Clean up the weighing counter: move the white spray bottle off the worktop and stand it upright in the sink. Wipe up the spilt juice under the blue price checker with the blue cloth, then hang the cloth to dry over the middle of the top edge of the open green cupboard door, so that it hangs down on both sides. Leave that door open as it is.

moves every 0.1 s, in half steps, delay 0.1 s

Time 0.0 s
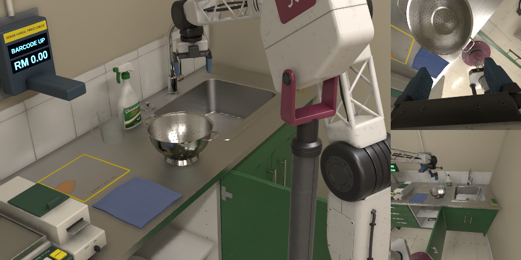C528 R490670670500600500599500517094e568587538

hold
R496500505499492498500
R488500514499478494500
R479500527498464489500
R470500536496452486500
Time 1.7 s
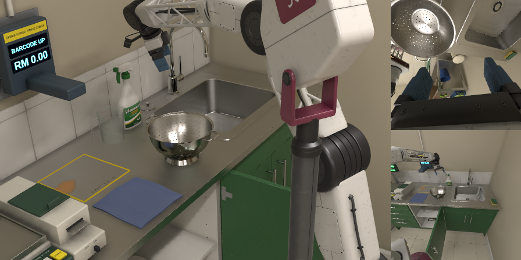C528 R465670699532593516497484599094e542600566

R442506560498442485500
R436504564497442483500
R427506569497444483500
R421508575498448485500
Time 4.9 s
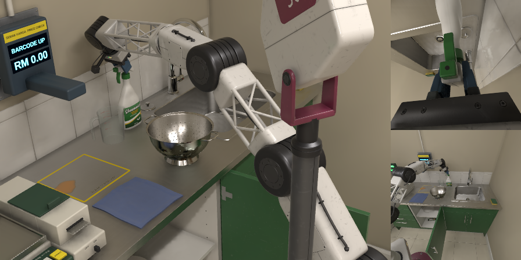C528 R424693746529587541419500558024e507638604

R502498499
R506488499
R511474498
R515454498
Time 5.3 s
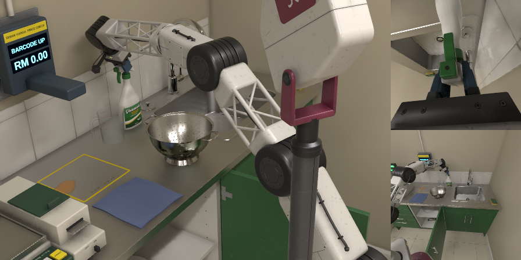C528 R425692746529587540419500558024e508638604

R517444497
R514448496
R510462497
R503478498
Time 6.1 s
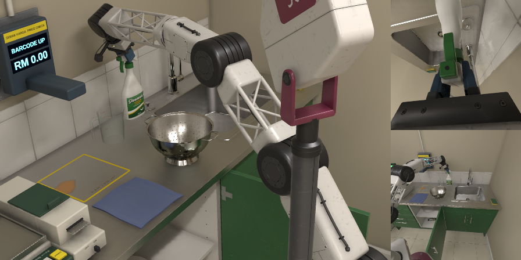C528 R428682745529587540419500558024e510634602

R536494506
R565494512
R586496516
R606492518
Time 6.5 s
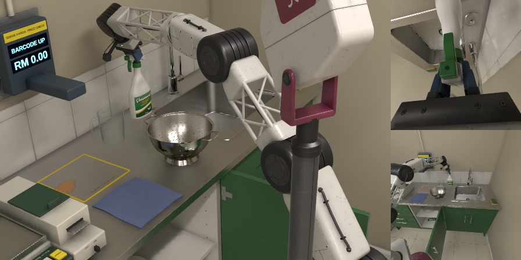C528 R438682747529587541419500558024e515631601

R609494519
R613492521
R610492521
R610496521
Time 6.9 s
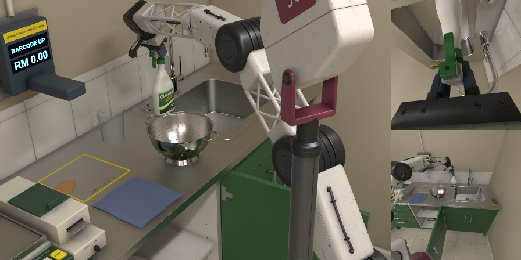C528 R461681752529587541419500558024e527623599

R613494521
R613492521
R610494521
R610494521
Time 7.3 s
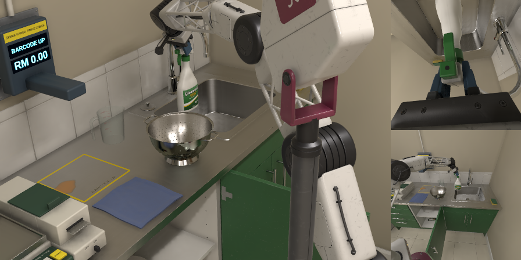C528 R485681757529587541419500558024e539618598

R610498521
R606516518
R595538516
R572570511
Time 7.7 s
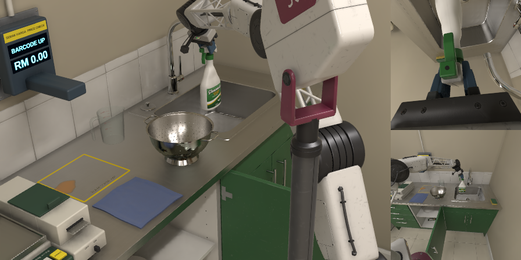C528 R509684761529586541419499558024e549614597

R546590507
R520606502
R504608500
R498610497
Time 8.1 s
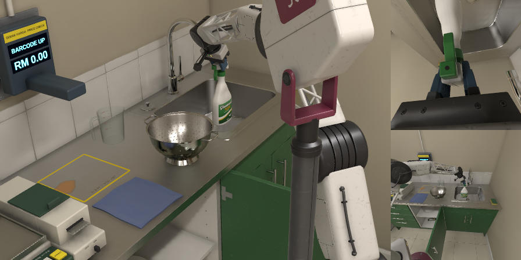C528 R517704763529586541419499558024e553616600

R498608497
R499596498
R497580499
R498554497
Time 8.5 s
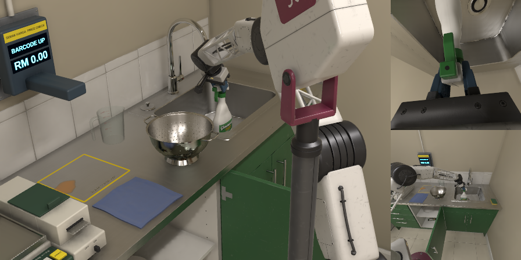C528 R517727763529586541419499558024e551622606

R498534497
R499520498
R500518500
R500508500
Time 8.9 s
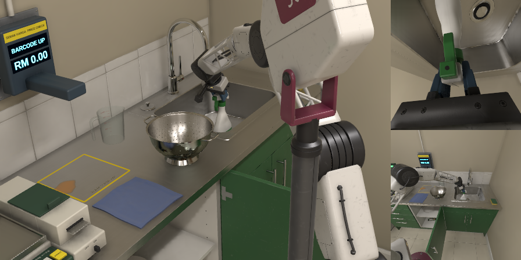C528 R517735763529587541419500558024e550625609

hold
hold
R500506500500500500536
hold
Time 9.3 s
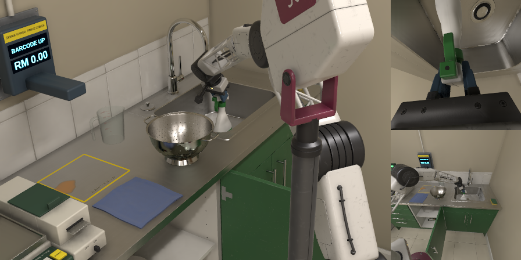C528 R517735763529587541419500558024e550626609

hold
hold
hold
hold
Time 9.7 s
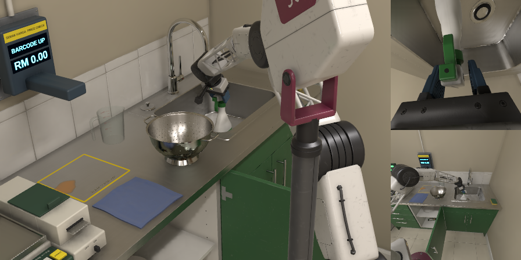C528 R517736763529587541419500558050e550626609

hold
hold
R499498498
R496486493
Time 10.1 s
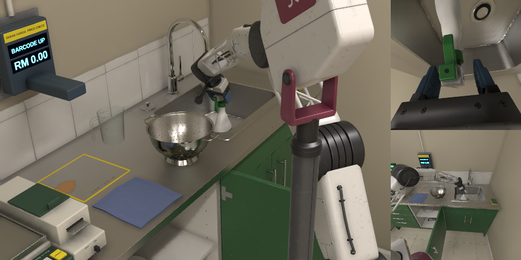C528 R517736763529587541419500558059e550626609

R492468486
R483446475
R474432464
R467428452
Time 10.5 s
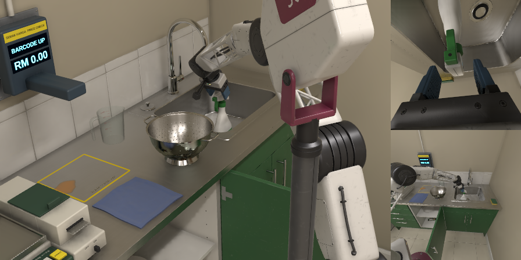C528 R514728759529586541419500558059e550623605

R460430440
R455436429
R448442420498498501500
R445454412497496502500
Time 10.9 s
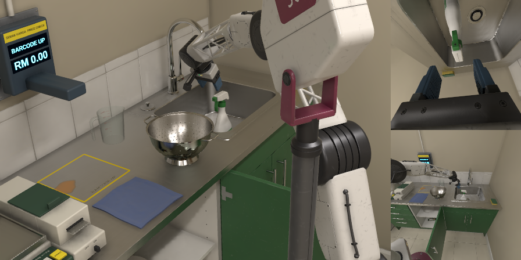C528 R506713745529586541419500558059e549614593

R443462408496494500500
R442474406491490501500
R438482404488486503500
R438494404486482504500
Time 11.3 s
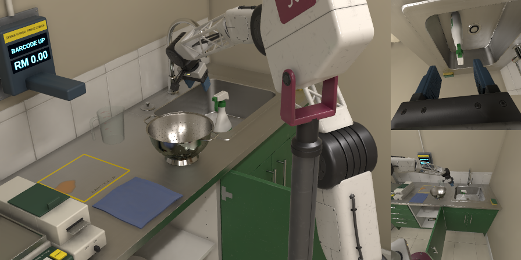C528 R493706726526588539415502553059e549606579

R437500402486480504500
R438504400486480504500
R438504400484480505497
R436504401484480505500
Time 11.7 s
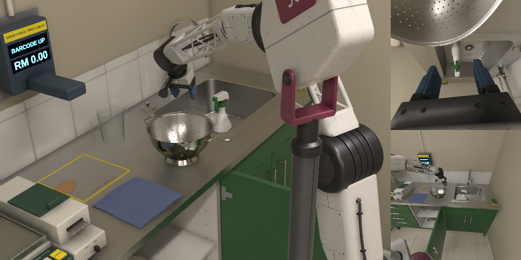C528 R480706704519592533408504540059e549601567

R437504402484478505500
R439504401484478505500
R438504400483478503500
R436502401483480503500
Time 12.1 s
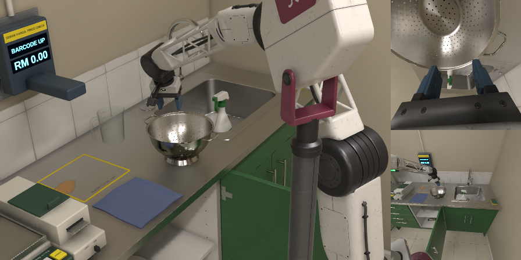C528 R467707683511596525403505525056e548597557

R436504401484480505500
R438504400484478505500
R438504400484478505497
R439506401483480503500e490488476
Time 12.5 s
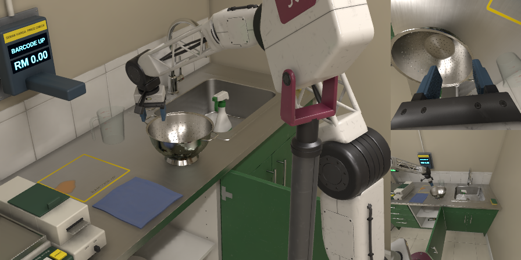C528 R454707661506599516400504509056e548595549

R437508402483480503500
R437516402486482504500
R440524403489484504500
R441534405488486503500
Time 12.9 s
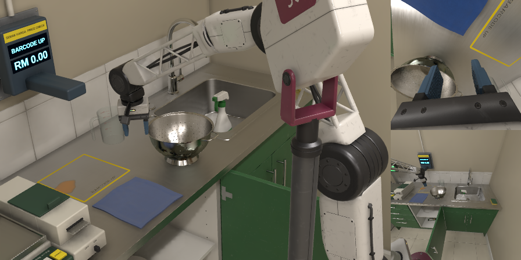C528 R441709640502600506400502495053e546593543

R443542408489488502500
R446552413494492501500
R447560418497496502500
R453566425497498502500
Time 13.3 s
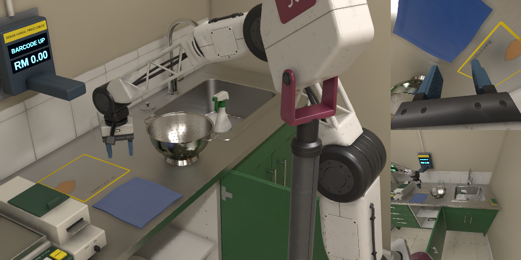C528 R429719621501600501401501487053e541594540

R459564436
R470548453
R481532467
R491514485
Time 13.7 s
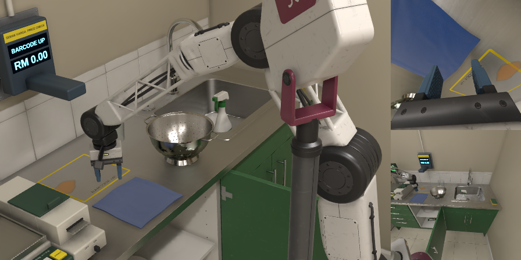C528 R422731609500600500401500486053e534597539

hold
R500500500
hold
R500504500
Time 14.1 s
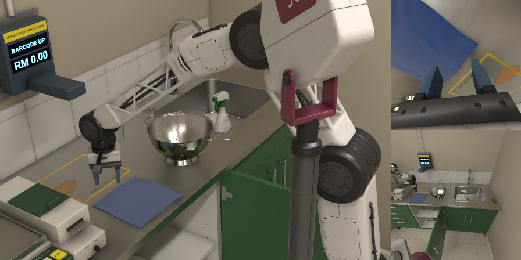C528 R421732607500600500401500486053e533597539

R499516498500498500500
R498534497500496500500
R494558494500494500500
R494574494500494500500
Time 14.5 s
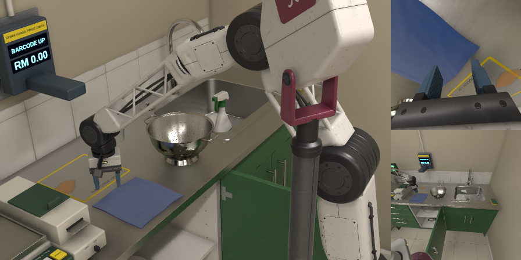C528 R421737607500600500401500484053e532598539

R498572497
R499556498
R500540500
R500528500500500500491
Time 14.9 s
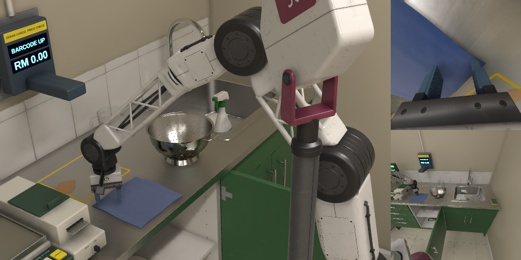C528 R420751606500600500402500482053e525602543

R497514499
R492506498500500500490
R492506498
R492504498
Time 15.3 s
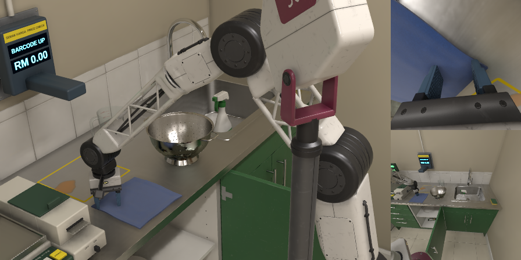C528 R419753606500600500402500482053e523603544

R492506498
R489506497500500500490
R490504499500500500490
R492506498500500500490
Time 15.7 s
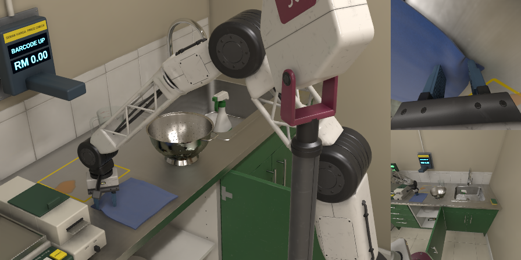C528 R417753606500600500402500482036e522604544

R492506498500500500490
R489504497500500500490
R489506497500500500490
R489506497500500500490
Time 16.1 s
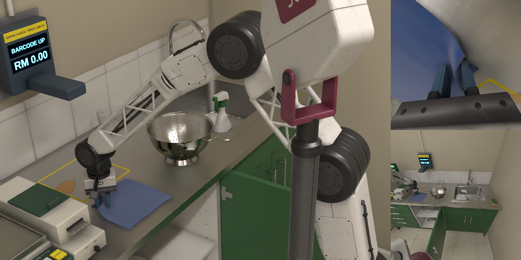C528 R415753605500600500402500482016e521604544

R492504498500500500493
R492506498500500500494
hold
hold
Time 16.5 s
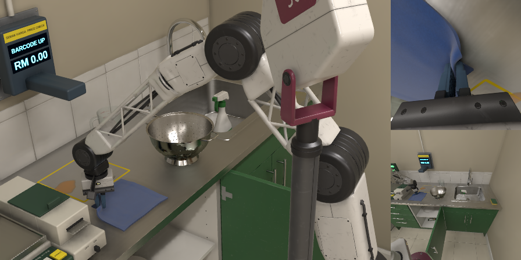C528 R413753605500600500402500482006e519605544

R499506498
hold
R497504499
R491492508
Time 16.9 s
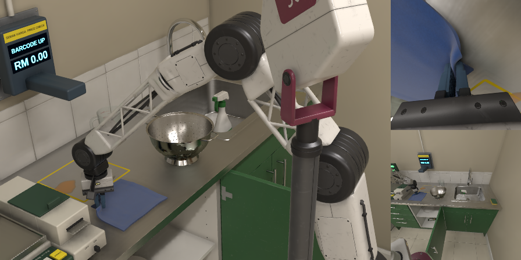C528 R413753605500600500402500482006e519605544

R480480517499502503500
R464472533502514511500
R450472546504528519500
R445482552506540526500
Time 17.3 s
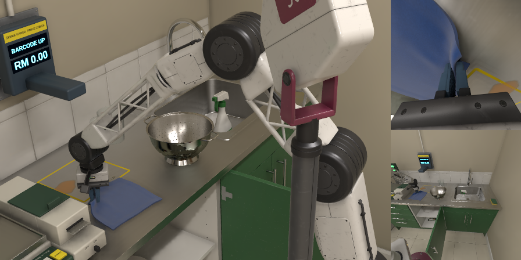C528 R407748610495600501401495489006e519605545

R444492554508550533500
R445498556508554537500
R445498556509554539500
R444498554509554539500
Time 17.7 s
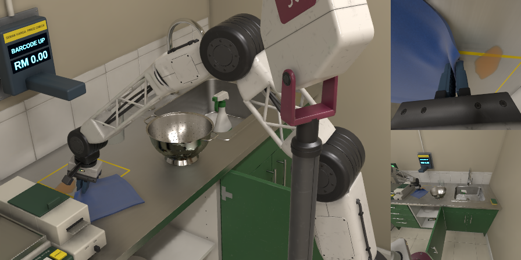C528 R395747622474596512407472523006e517607549

R446502553510552536500
R446514551506538526500
R445526540505522516500
R438526513502510508500
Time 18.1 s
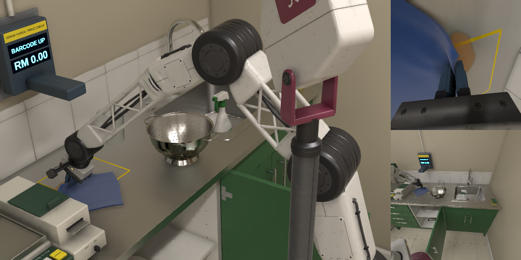C528 R384748633460588527427452549006e512611552

R436516494
R462508518
R488504551
R483504545
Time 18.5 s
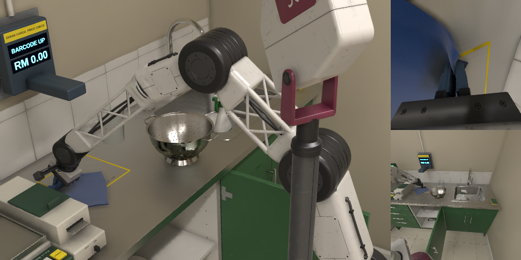C528 R374751636459587529429450550006e504617555

R463504520
R455506506
R458504511
R470504532
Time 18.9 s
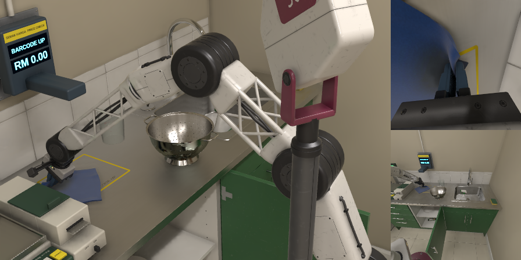C528 R366751641459587529429450550006e499621559

R480504545
R464504517
R446506483
R467504508
